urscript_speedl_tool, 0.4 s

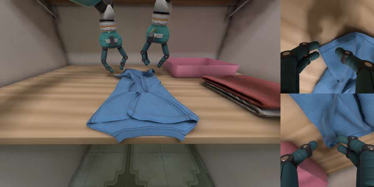R 61 83 460, -6 96 26, -91 -16 37, 40, tips 0 -29 146, 12 28 146, -12 28 147. L -115 106 462, 4 99 14, 92 -9 38, 31, tips 0 25 145, 12 -23 146, -12 -24 146. Base. Head 2 28. Camera 951, 0 47 88, 100 0 0

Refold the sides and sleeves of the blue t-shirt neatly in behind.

speedl(in_tool([0.001, 0.000, 0.004, 0.01, 0.01, -0.02]), a=5) # right
rq_move(175) # right
set_thumb([0.000, 0.000, 0.000]) # right
set_index([0.000, 0.000, 0.000]) # right
set_middle([0.000, 0.000, 0.000]) # right
speedl(in_tool([-0.001, -0.004, 0.002, 0.01, -0.02, 0.02]), a=5) # left
rq_move(191) # left
set_thumb([0.000, 0.000, 0.000]) # left
set_index([0.000, 0.000, 0.000]) # left
set_middle([0.000, 0.000, 0.000]) # left
set_base([0.000, 0.000, 0.000])
set_head([0.00, 0.00])
